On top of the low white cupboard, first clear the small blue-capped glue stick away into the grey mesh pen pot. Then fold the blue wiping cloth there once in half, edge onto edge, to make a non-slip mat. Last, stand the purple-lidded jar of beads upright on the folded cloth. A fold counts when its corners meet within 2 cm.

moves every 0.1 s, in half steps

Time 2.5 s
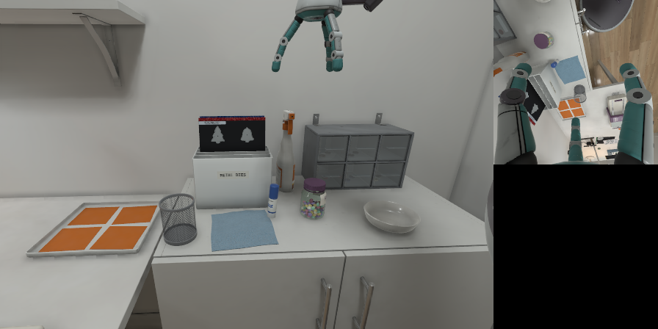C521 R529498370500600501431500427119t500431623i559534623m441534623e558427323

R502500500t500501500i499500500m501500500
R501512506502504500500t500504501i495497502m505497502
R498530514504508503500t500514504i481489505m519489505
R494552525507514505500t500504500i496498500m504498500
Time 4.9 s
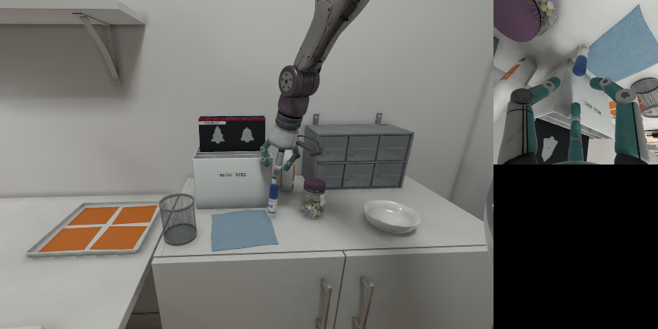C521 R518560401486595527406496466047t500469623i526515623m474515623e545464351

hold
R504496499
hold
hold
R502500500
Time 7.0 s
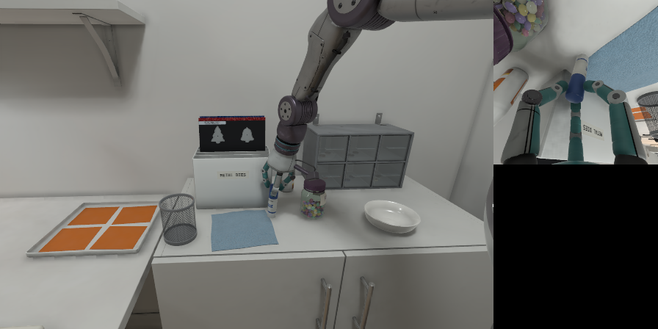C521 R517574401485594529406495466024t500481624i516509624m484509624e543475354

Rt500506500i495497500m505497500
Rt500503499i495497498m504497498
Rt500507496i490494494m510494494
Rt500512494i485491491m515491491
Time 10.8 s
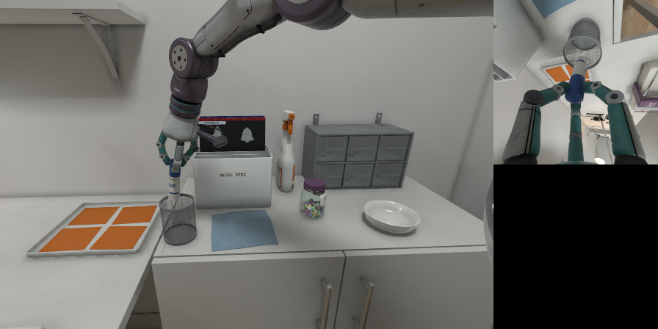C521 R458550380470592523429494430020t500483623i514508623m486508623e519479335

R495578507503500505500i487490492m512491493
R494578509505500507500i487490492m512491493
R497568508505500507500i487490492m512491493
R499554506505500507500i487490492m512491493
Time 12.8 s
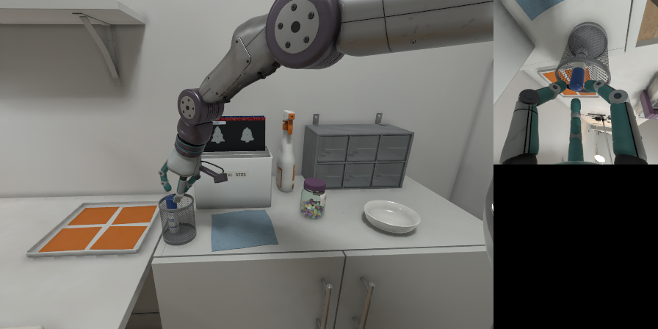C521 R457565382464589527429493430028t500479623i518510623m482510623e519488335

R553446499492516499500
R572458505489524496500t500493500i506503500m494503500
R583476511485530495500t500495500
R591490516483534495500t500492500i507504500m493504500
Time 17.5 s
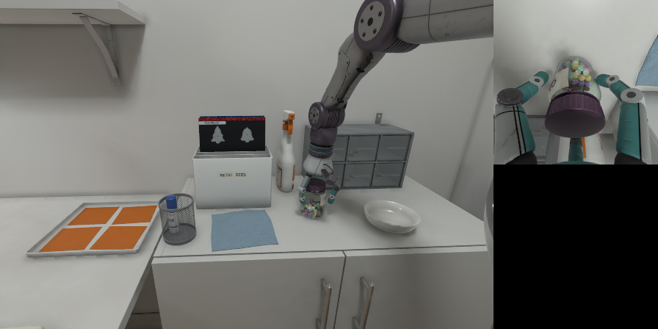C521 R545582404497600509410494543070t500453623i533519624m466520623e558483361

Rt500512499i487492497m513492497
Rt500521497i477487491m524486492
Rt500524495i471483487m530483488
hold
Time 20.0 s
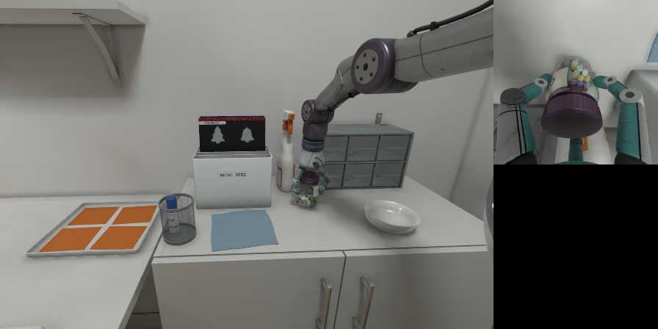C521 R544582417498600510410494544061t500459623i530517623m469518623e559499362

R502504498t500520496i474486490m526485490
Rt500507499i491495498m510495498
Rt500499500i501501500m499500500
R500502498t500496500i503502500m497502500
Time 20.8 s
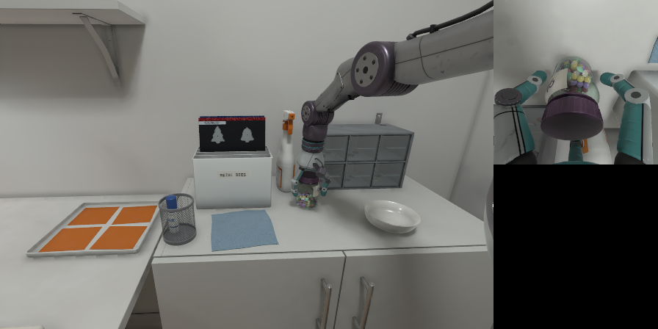C521 R544583417497600510410493544083t500449623i540523623m459524623e559500361

Ri503502500
hold
R502494498
R502476498
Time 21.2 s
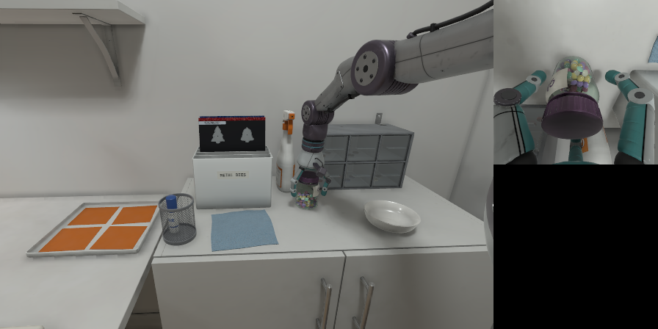C521 R544582417497599510410493544087t500450623i543525623m457525623e559500362

R500454498
R500430498
R497418491t500502500i499499500m501499500
R486430467498500500500t500506500i494496500m507496500
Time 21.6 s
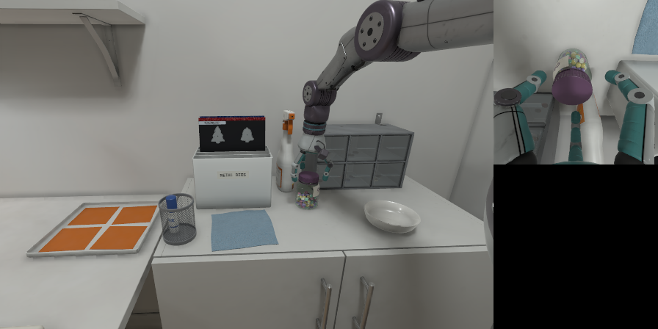C521 R543568416497599510410493544085t500451623i543525623m457525623e558486362

R472454440496498499500t500504500i496498500m504498500
R461476420494496499500t500509500i489493500m512493500
R454490413492498499500t500501500i498499500m502499500
R441504419492498499500t500501500
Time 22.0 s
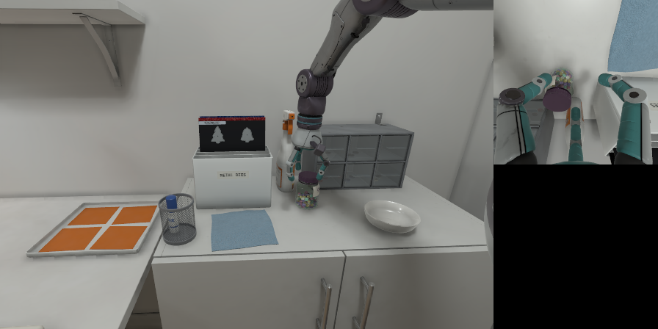C521 R535564400498600506410495543069t500457623i535520623m465520623e553470357

R429516429494498499500t500501500i496498500m503498500
R418528445494496499500t500502500i501500500m499500500
R414536460t500501500i499500500m501500500
R411542472496498499500t500502500
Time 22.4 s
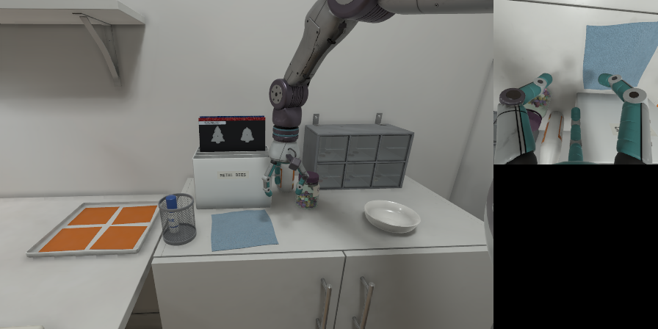C521 R518570390498600503409497541069t500458623i535520623m465520623e542472353

R412544478496498497500t500501500i499499500m501499500
R416544481496498497500t500505500i493496499m507496499
R422540484t500501500i499500500m501500500
R437534487500498500500t500506499i493496499m507496499
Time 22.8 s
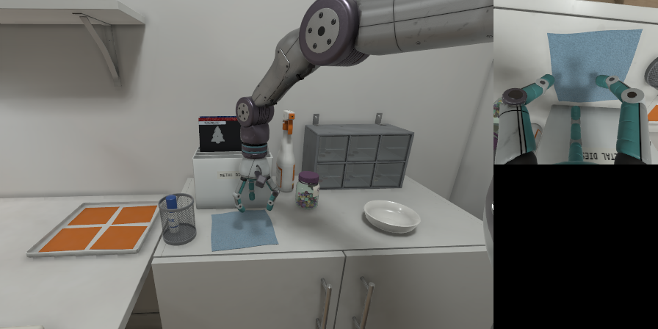C521 R501579386500600500408500540062t500461623i532519623m468518623e532488349

R453524490500498500500t500500501i502501500m498501500
R476514496t500500501
R492504499t500498501
Rt500499500
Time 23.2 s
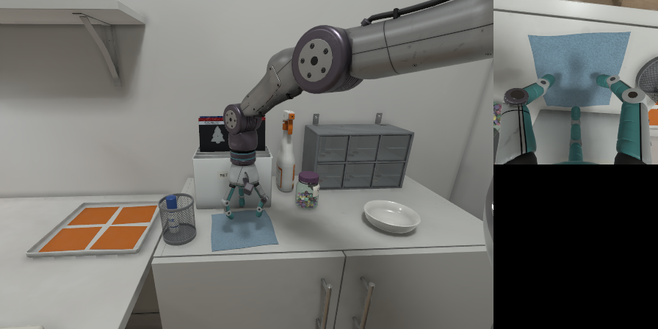C521 R496581385500600500408500539063t500461624i533519623m467519623e530498347

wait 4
R504500501
R506500501
hold
hold
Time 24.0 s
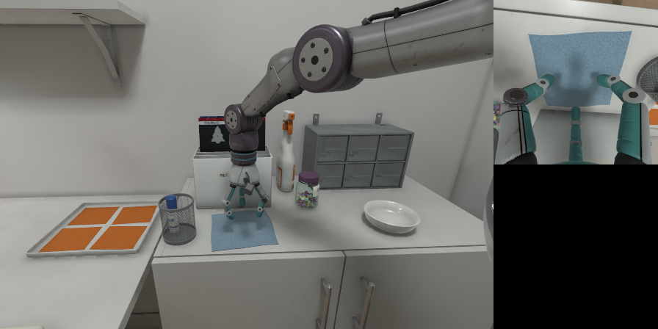C521 R497581386500600500408500539064t500461623i533519623m467519623e530497347

hold
R498522498502500502500
R496546497505502505500
R496558497507502507500
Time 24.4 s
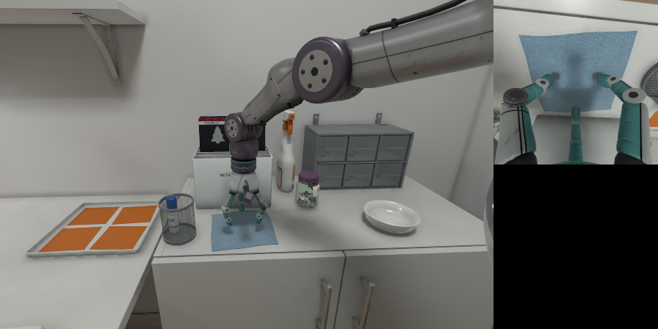C521 R496587385498600502408497540064t500461623i533519623m467519623e530501346

R498550498507500507500
R500532498505500505500
hold
hold
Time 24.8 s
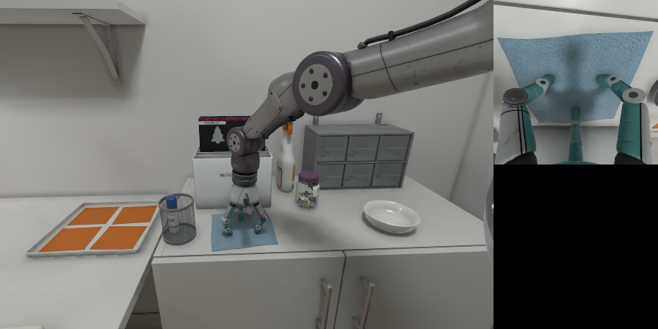C521 R496593385496600505409494540064t500461623i533519623m467519623e530505346

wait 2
R502500500
hold
R502502500
hold
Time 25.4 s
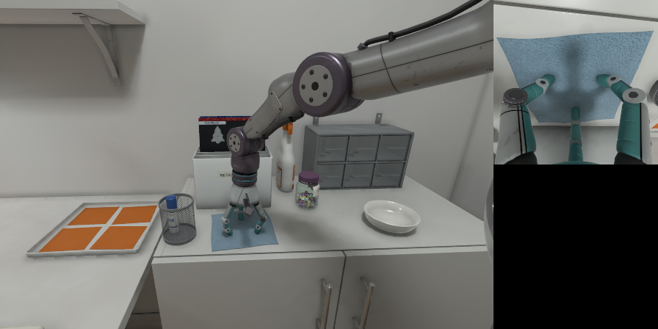C521 R495593385496600505409494540064t500461623i533519623m467519623e530506346

hold
R506502499
R521502498t500501500
R539502497
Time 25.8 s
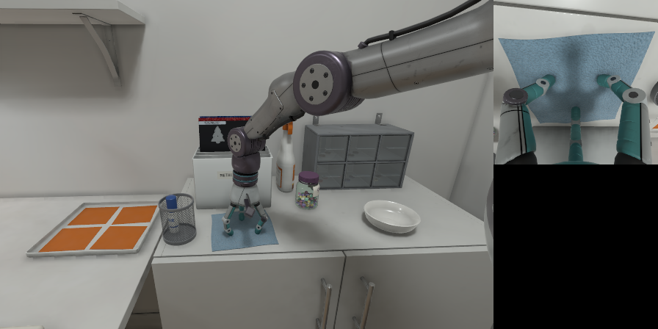C521 R497593385496600505409494540063t500462623i533519623m467519623e530504346

R554502495500502500500t500499500
R558502494
R560502494500502500500t500497500
R560504494500502500500
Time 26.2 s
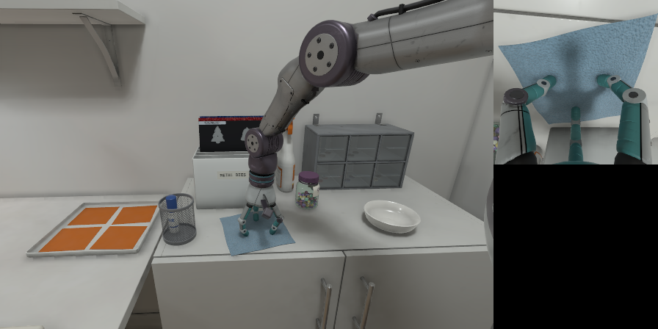C521 R507593384496600506409494541062t500463623i533519623m467519623e533495350

R560504494500502500500t500496501
R558504494500504500500t500496501
R560504494
R560504492500502500500t500496501
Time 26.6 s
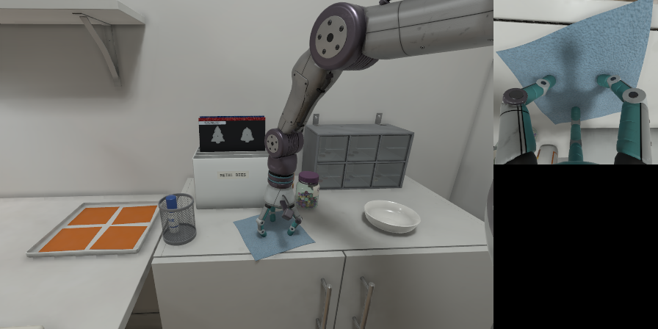C521 R518593383496600506410494543063t500463623i533519623m467519623e538489353

R560504494500502500500t500495501
R558504494
R558504494500502500500t500495501
R558504494
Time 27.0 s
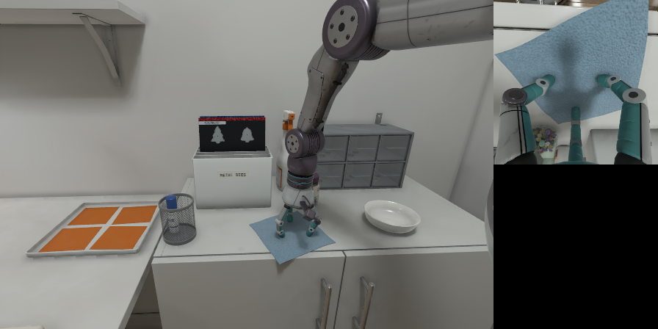C521 R529593382497600506410495544063t500462623i533519623m467519623e543486356

R558504494500502500500
R558504494502504500500t500496501
R558504494
R560504492500502500500
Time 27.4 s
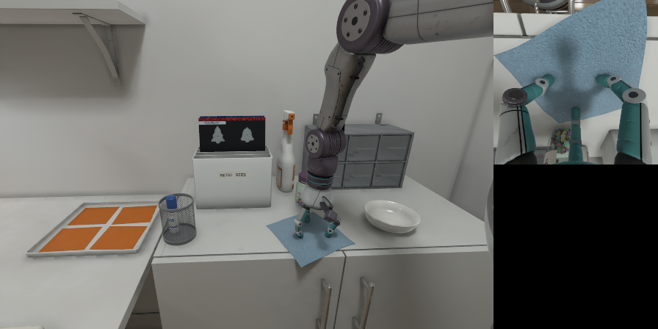C521 R541593381497600507411495546064t500461623i533519623m467519623e550483359

R558504492500502500500
R556504492500502500500
R553504487500502500500
R549504478500502500500
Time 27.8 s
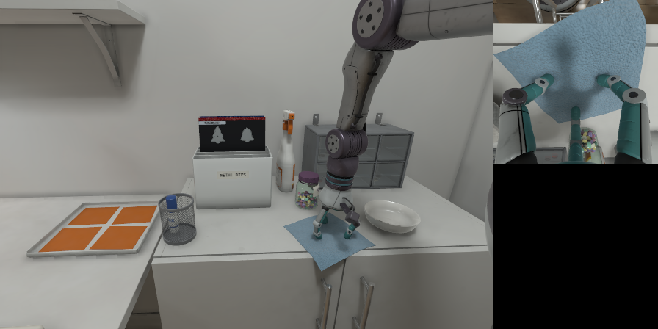C521 R552593380498600506412495547064t500460623i533519623m467519623e557482361

R534504467
R518504465t500498500
R506504475
hold
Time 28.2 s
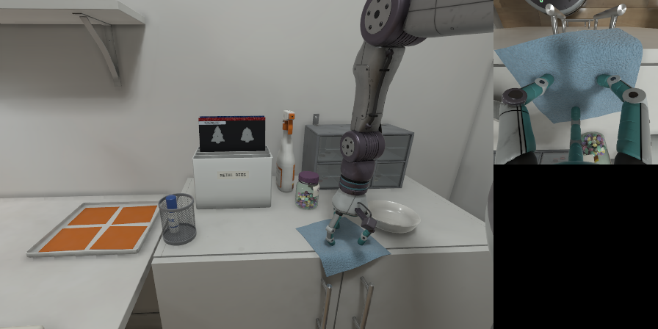C521 R556593374498600506412496547065t500460623i533519623m467519623e560480362

Rt500499500
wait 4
Rt500500501
hold
R498504498496500499500
R498506500490500498500
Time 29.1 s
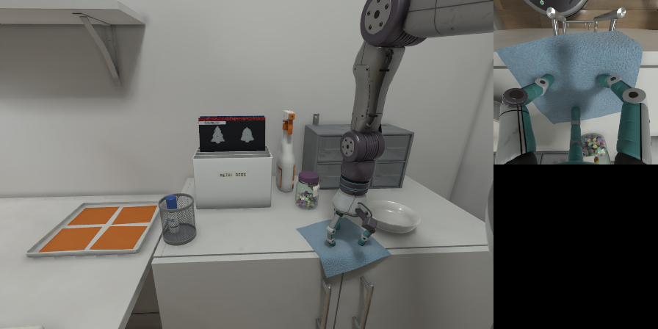C521 R556594374499600505412496547064t500461623i533519623m467519623e560480362

R498504500488500498500
Rt500501500
R502502500498504500500
R504502501500508500500i500500501m500500501
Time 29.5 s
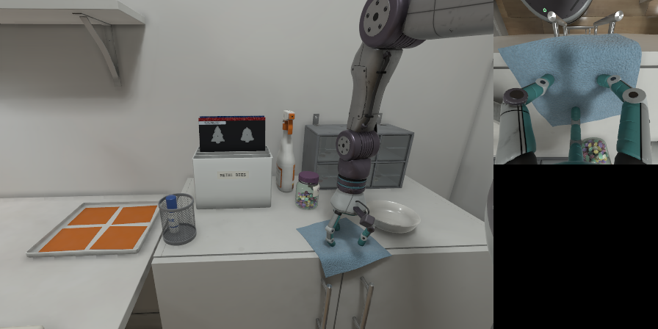C521 R556594374500600500413500549064t500461624i533519623m467519622e560481362

R504502501500512500500
R506502503500516500500m499500501
R507504505500518500500
R507504505500520500500
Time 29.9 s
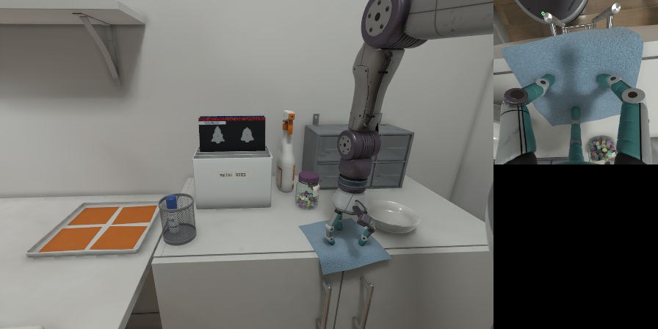C521 R557594374500600500418500558064t500461624i534520623m467519623e560481362

R508504503500518500500
R508502503500518500500
R506502503500516500500
R506504503500512500500
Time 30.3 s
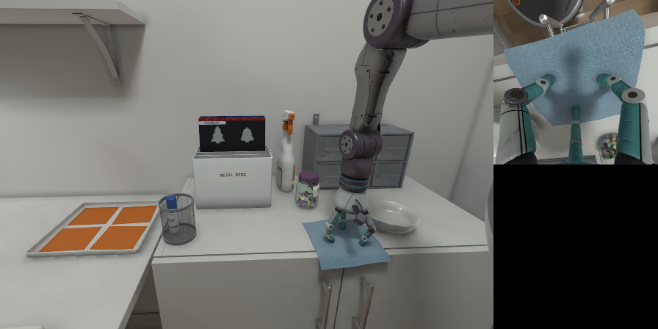C521 R558594375500600500426500567064t500461624i534520623m467519623e561481362

R504504503500508500500
hold
Rm499501501
hold
Ri499499500
R501498496t500494500i505503500m492504500
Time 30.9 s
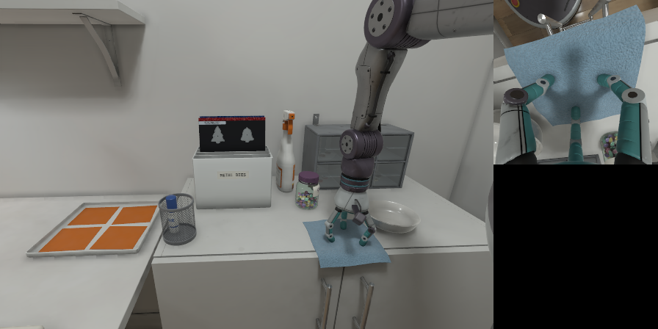C521 R559594375500600501427499568064t500461624i534520623m467519623e562481362

R502484490502498500500i506503500m491505500
R503472480508494501500
R505478458514490502500m498501500
R508490441520488503500
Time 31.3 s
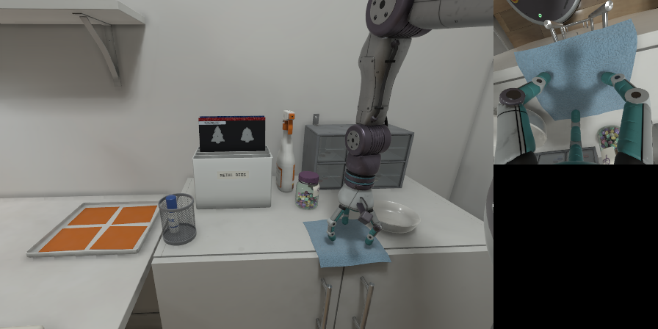C521 R559590371499600506425495566078t500456624i539522623m459524624e561476361

R509498428524486504500m502499500
R508502430528486505500
R508510443532488506500
R507516461535492506500
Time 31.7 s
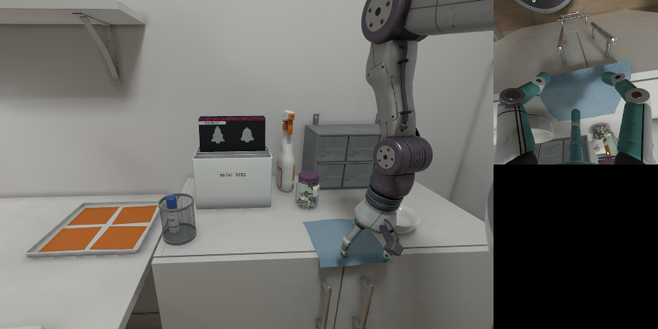C521 R560591358494597524419481556077t500455624i539523623m461523624e560481362

R504520478537496509500
R502524490537498509500
R503526496537500509500
R503526496539500509500
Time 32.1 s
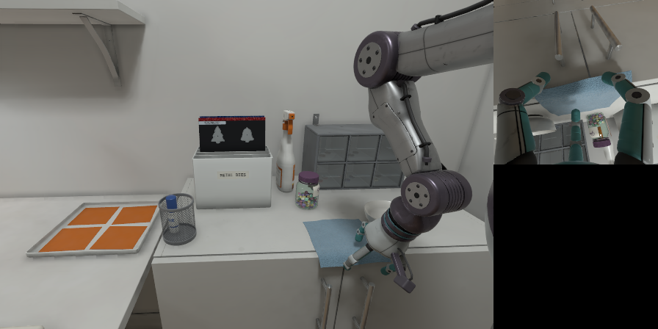C521 R561595356488587547420464548077t500455624i539523623m461523624e560499362

R503526496539500509500
R500526500539500511500
R497526508539500511500
R491524515533500510500
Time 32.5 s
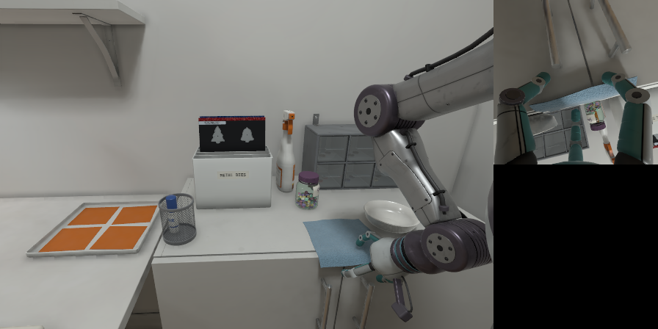C521 R561600356483571568423447536077t500455624i539523623m461523624e561519357

R484514524519498509500
R481506527
R488500520
R497500508
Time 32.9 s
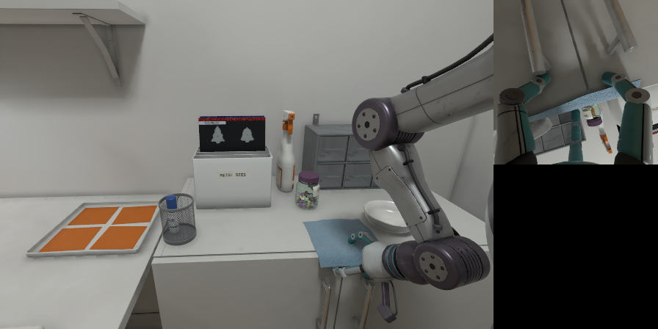C521 R558602361480564574425441530077t500455624i539523623m461523624e560522355

hold
hold
R500500500502500500500
Rt500501500i498499500m501499500
R500496498502500502500t500504500i496498500m504498500
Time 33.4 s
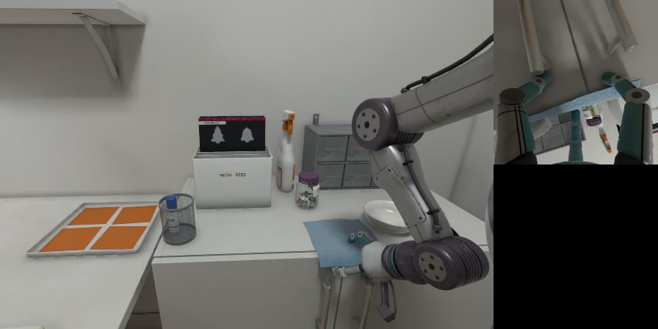C521 R558601361479564574425441530077t500455624i539523623m461523624e559522355

R501490496500502502500
R500488498499502504500t500504500i496498500m504498500
R500490498t500505500i496498500m504498500
R500492498i496498500m504498500
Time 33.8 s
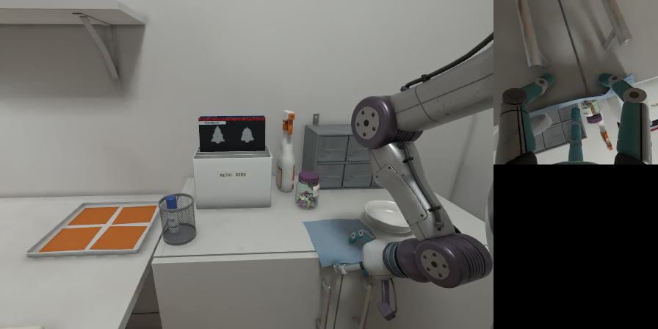C521 R557600360479564574426440531067t500460624i535520623m465520624e559522355

R500492498t500505500i496497500m504497500
R500490500t500505500i496497500m504497500
R500490498t500506500i496497500m505497500
R500490498498500500500t500506500i495497500m505497500
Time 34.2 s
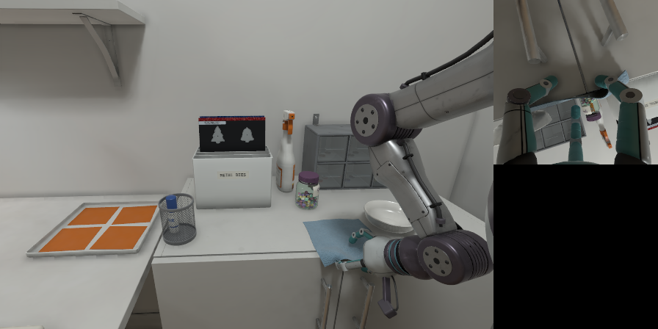C521 R557598360479564574426440531056t500466624i531518623m470518624e559521356

R500492498496500499500t500506500i495497500m505497500
R500492500494500499500t500506500i495497500m505497500
R500490500494500497500t500506500i495497500m505497500
R500490500492498497500t500506500i495497500m505497500
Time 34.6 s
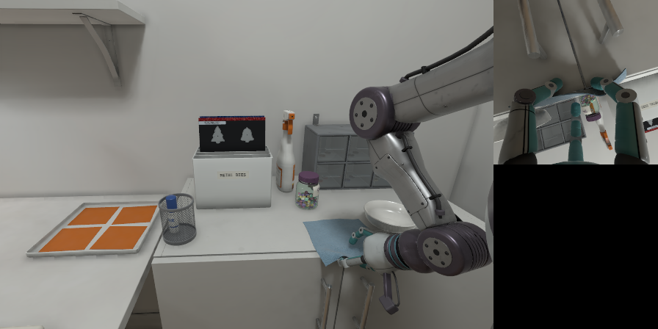C521 R557596360479566572426441533043t500473624i525515623m475514624e558517357

R500490498492498497500t500506500i495497500m505497500
R500490500494500499500t500506500i495497500m505497500
R500490498494500499500t500506500i495497500m506497500
R500490500492500499500t500506500i495497500m506497500
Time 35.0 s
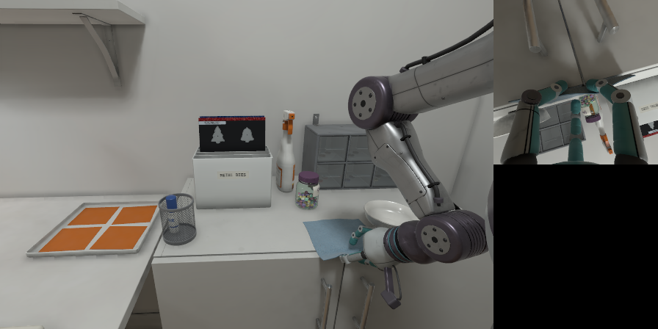C521 R557594359480570569425444535030t500481624i520511623m481511624e558513358

R500490500492498497500t500506500i495497500m506497500
R500490500t500506500i495497500m506497500
R502492500499496496500t500506499i495497499m506497499
R502494502501496496500t500506499i495497499m506497499
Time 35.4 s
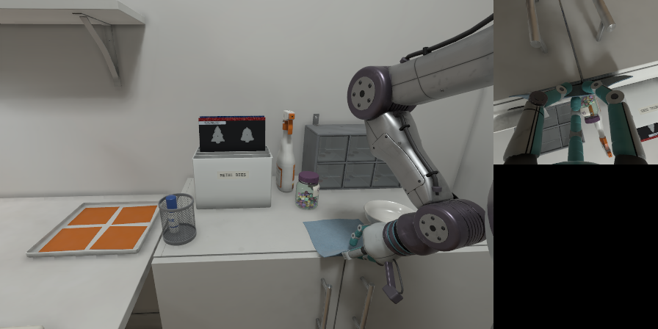C521 R557592359481573566423447536016t500488624i514508623m487507624e557510359

R501496504501496496500t500506500i495497500m506497500
R499498504501496496500m505497500
R499498504501496496500t500504500i496498500m505497500
R499500504503496496500t500505500i495497500m505497500
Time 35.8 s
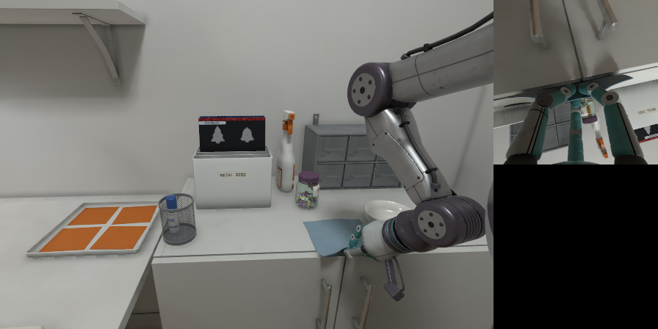C521 R557592360481573566420449533005t500493624i510506623m492505624e557508360

R501500504503496496500t500506499m506497499
R502500502501494496500t500507499i495497500m507496499
R500498502501494496500t500503498i495497499m504498498
R500500500i494497499
